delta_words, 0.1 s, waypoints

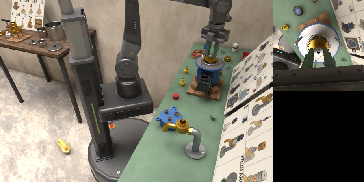R 327 491 893, 0 100 0, 70 0 -72, 24. Base. Camera 1459, -4 61 79, 100 6 0

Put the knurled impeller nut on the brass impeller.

R cw 33 close 11 B500500500
